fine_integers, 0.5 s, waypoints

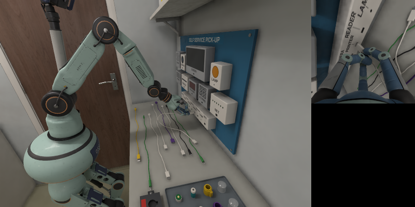R 600 39 120, 73 -4 -68, -67 10 -73, 6, tips 0 14 123, 9 4 147, -8 4 147. Base. Camera 319 -678 539, 12 90 -42, 98 -17 -9
60047,3930,12040,-16281,18332,-7586,596,0,1439,12340,867,419,14662,-777,436,14663,0,0,0

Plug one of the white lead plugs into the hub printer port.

60887,3899,12015,-16267,18314,-7608,0,0,1437,12326,-16,69,14421,-186,-107,14411,-3,0,0
